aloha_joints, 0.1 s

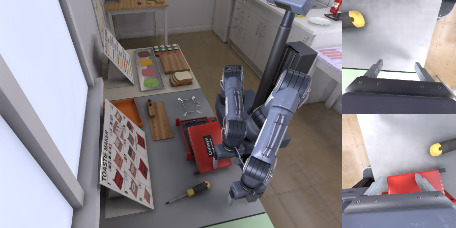R joints -64 81 6 31 -14 87 -22, 320 356 870, 0 0 -100, 100 1 0, 90. L joints 15 13 -36 97 -6 57 -136, 318 524 864, 0 0 -100, -100 0 0, 90. Torso joints 405. Base. Camera 662 840 1691, -14 -71 -69, -98 20 -1
[0.260, 0.234, -0.625, 1.692, -0.111, 0.993, -2.377, 0.82, -1.120, 1.410, 0.098, 0.539, -0.241, 1.514, -0.375, 0.82, 0.405, 0.000, 0.000, 0.000]

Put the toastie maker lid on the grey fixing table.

[0.259, 0.243, -0.621, 1.722, -0.110, 0.955, -2.368, 0.82, -1.119, 1.437, 0.098, 0.524, -0.241, 1.505, -0.373, 0.82, 0.405, 0.000, 0.000, 0.000]
